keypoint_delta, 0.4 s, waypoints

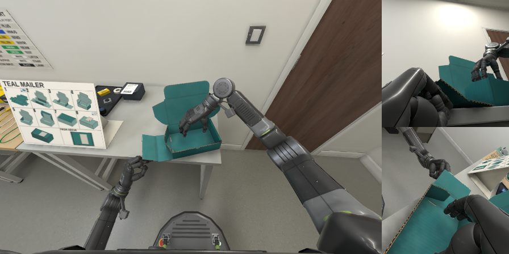R 18 439 364, -2 100 -1, -97 -2 -25, 80, tips 15 3 126, 21 96 126, 4 99 125, -13 99 122, -28 99 105. L -189 531 269, 74 10 66, 15 94 -32, 0, tips 21 -44 80, 17 -48 125, 7 -43 74, -10 -40 67, -22 -39 60. Base. Camera 1384, 0 75 67, 100 0 0

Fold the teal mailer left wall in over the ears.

R448507491473512493460480490t500493499i500502499r500500500l500500500 L500500500500500500501500500t500499500i500500500r500500501l500501501 B500500500
